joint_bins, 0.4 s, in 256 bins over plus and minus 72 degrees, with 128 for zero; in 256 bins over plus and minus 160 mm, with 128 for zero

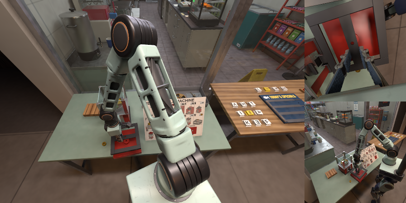R joints -1 44 29 126 -57 24 -1, 366 166 110, 0 0 -100, -98 21 0, 27. Torso joints 430. Base. Camera -8 104 823, 60 -26 -75, -40 -92 0

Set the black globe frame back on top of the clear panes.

147 111 153 128 153 148 106 0 128 128 128 128
